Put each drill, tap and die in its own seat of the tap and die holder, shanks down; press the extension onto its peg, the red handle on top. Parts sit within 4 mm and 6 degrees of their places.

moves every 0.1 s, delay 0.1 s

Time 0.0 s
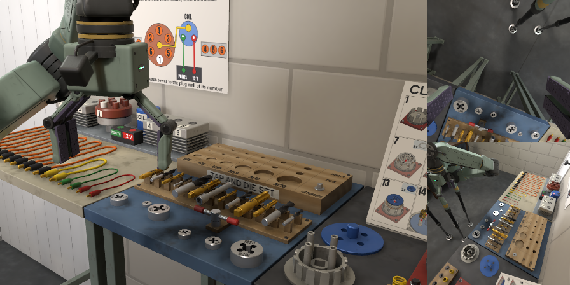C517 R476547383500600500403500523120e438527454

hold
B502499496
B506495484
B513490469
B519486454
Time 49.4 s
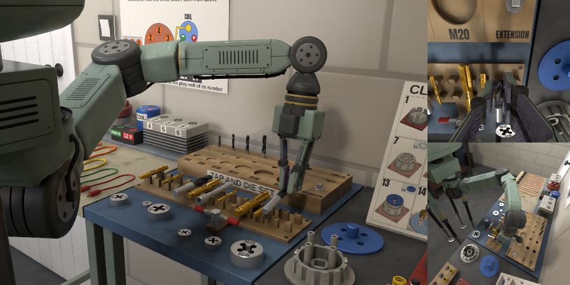C517 R544581455492599490579500439013e460530469

R501475530515500488500e477488498
R502482536514500489500e479504504
R502487542515500488500e478508505
R501489544516500488500
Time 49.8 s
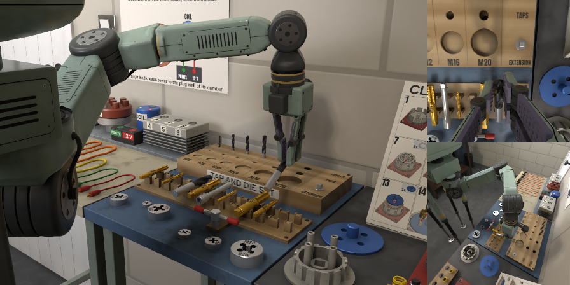C517 R544572468509599511579500439013e451525469

R500488544516500488500
R500487543516500488500
R500488543516500487500
R500490541516500487500
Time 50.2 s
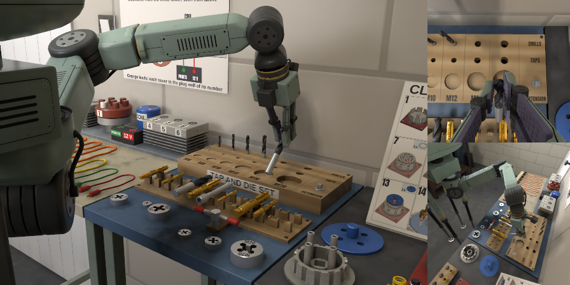C517 R544567486525591533579500439013e441526469

R500491540516500487500
R501493537516500488500
R503496532515500488500
R506499527515500488500
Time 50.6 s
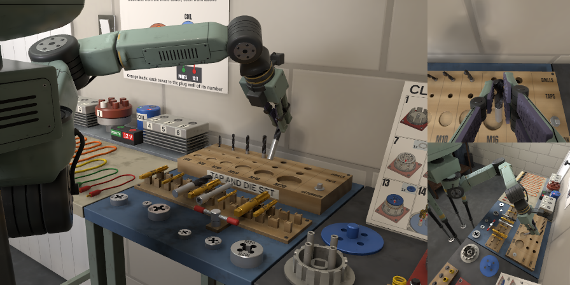C517 R545563502540575552579500439013e431528469

R508500522516500487500
R509501516516500487500
R507505509516500488500
R505509504515500488500e492519503
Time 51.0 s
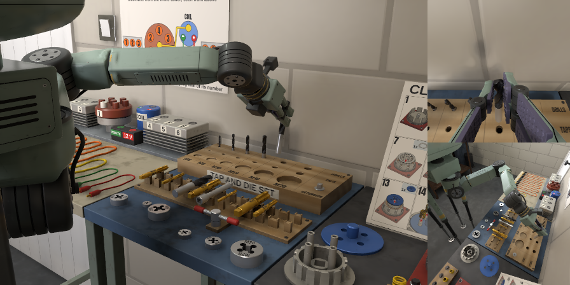C517 R548563511551554567579500439013e426534470

R502513501512500490500e492520503
R500513499508500494500e494518503
R499511498504500497500e497513502
R500508499
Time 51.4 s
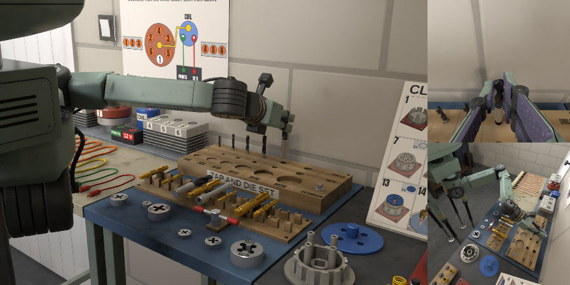C517 R548568511557536574579500439013e423542471

hold
hold
hold
R500501500
R500502500
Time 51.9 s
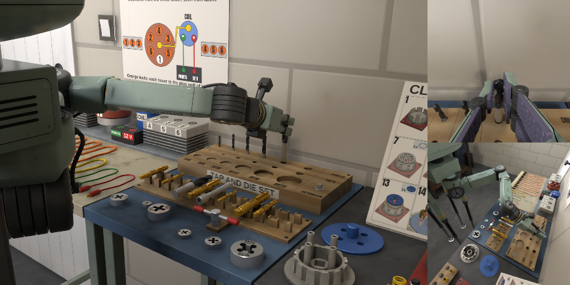C517 R548569511557536574579500439013e423544471

R500506500
R500508500
R500507500
hold
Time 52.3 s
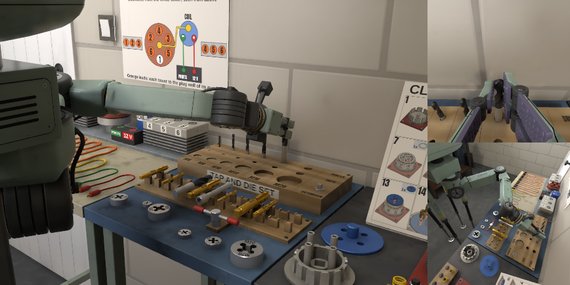C517 R548572511557536574579500439013e423546472

R500500500
hold
R500500500
R500505500
R500510500
R500512500
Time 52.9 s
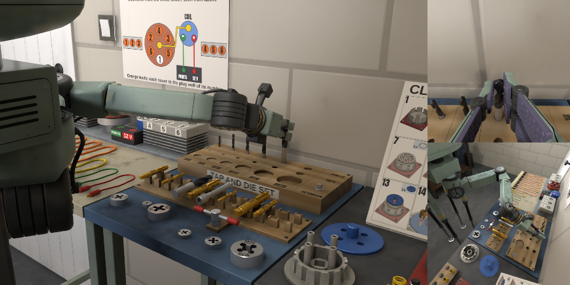C517 R548574511557536574579500439013e424548472

R499509500
R499506500
R500502501500500500514
R500501500500500500512
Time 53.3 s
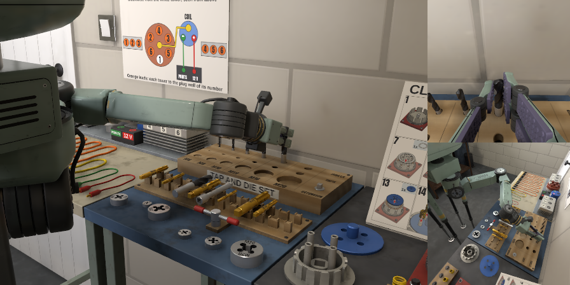C517 R548577511557536574579500439013e423550472

hold
hold
hold
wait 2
R496497495e496493498
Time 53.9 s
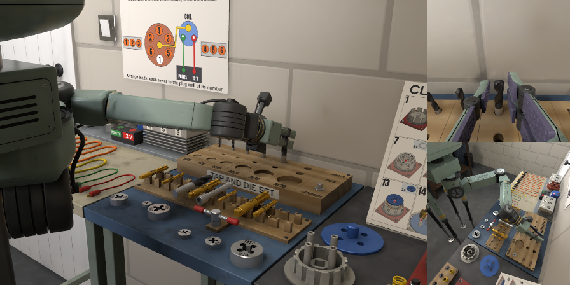C517 R548577511557536574579500439025e423550472

R491495490499500501500
R487493485495500504500
R485494483490500508497
R482495483486500511500
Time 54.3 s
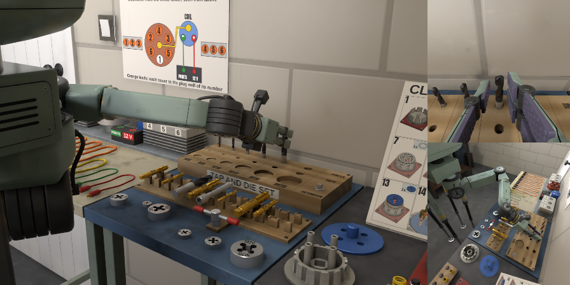C517 R545576508556539573579500439025e421546471

R480498485484500513500
R478500489483500513500
R477501491483500513500
R476502492483500513500e495481493
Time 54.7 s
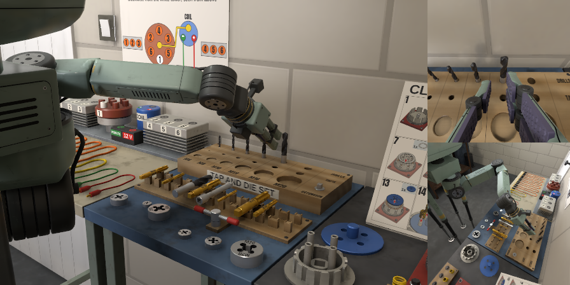C517 R537575501547562562579500439022e418535467

R476502492483500513500
R476502492483500513500
R475503491483500513500
R474503492483500513500
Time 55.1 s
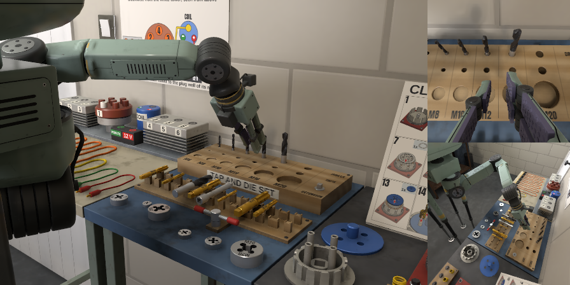C517 R526575497533584542579500439022e416528465

R474503492484500513500
R475503492484500513500
R475502493483500513500
R475503493483500514500
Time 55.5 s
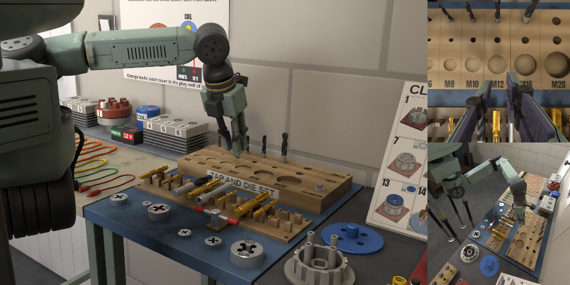C517 R515577494517596521579500439022e417527465

R476505492483500514500
R478509492483500513500
R479513494484500513500
R485517496484500513500
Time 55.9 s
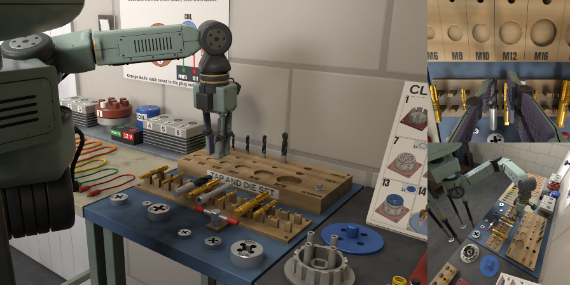C517 R507578491501600500579499439022e420527466

R491519497484500514500
R496516497485500512500
R498510498488500510500
R498505499493500506500
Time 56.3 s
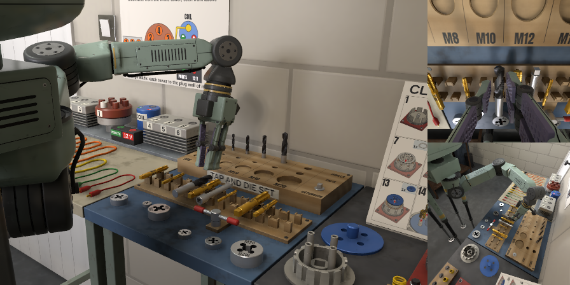C517 R502585489483596478579499439022e428532470

hold
hold
hold
R500505500
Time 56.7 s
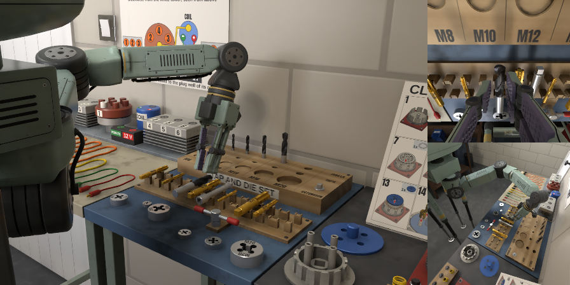C517 R502586489478593471579500439022e432533471

R500511500
R499514500
R499514499e500500500
R500511499500499500500e501496499
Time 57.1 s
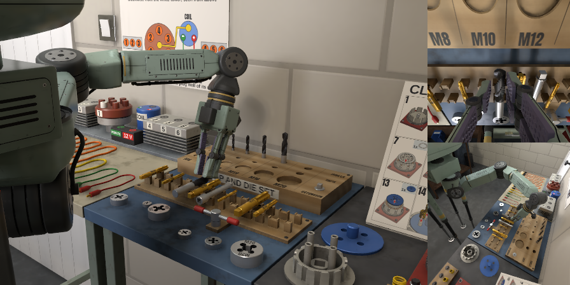C517 R502590489478593472579500439022e432535471

R500507500e501493498
R501504500
R501501499
hold
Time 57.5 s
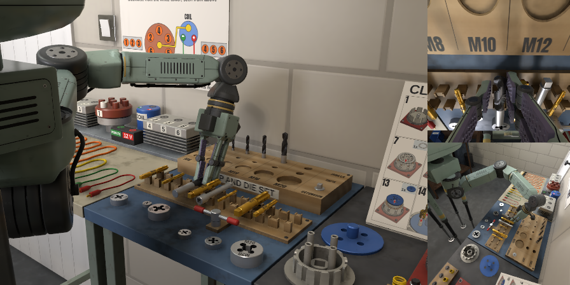C517 R502593489478593472580500439022e432533470

hold
R500500500500500500478
hold
hold
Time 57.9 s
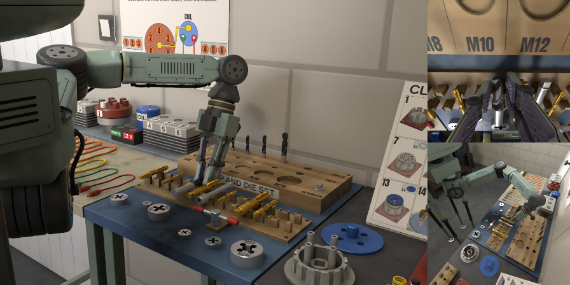C517 R502593488478593472580500439017e432533470

hold
hold
hold
hold
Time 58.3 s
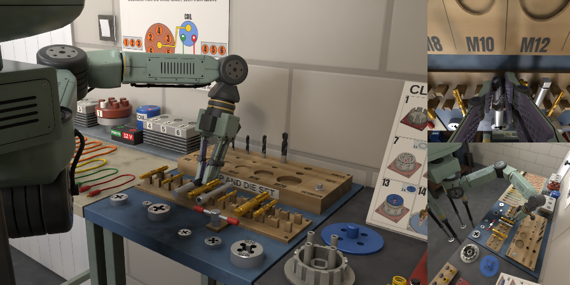C517 R502593488478593472580500439016e432533470

hold
R500499500
R500492500503500498500
R500483500507500495500
R499471499511500492500
